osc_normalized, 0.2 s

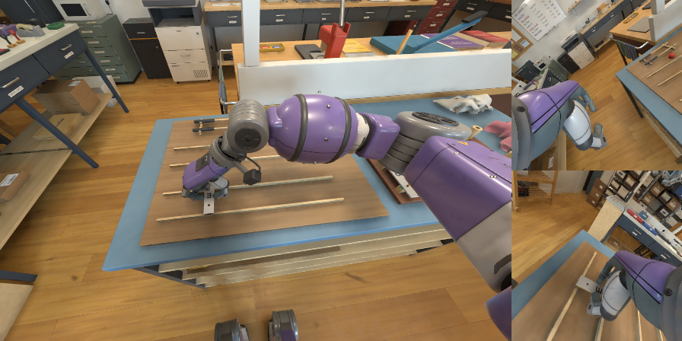R 392 74 36, 0 0 -100, 1 100 0, 10, tips 18 29 107, 18 63 108, 7 44 64, -10 42 57. L 400 437 263, 0 0 -100, -100 1 0, 16, tips 17 -25 107, 18 -69 108, 6 -44 74, -10 -41 66. Base. Head -8 52. Camera 171 -11 411, 61 -9 -79, -14 -99 0

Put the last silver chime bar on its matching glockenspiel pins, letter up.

[0.014, -0.041, 0.014, 0.000, 0.000, -0.029, 1.00, 0.000, 0.000, 0.000, 0.000, 0.000, 0.000, 0.000, 0.006, -0.010, 0.000, 0.000, 0.000, 0.000, 0.000, 0.000, 0.000, 0.000, 0.000, 0.67, 0.000, 0.000, 0.000, 0.000, 0.000, 0.000, 0.000, 0.000, 0.000, 0.000, 0.000, 0.000, 0.000, 0.000, 0.000, 0.000, 0.000]
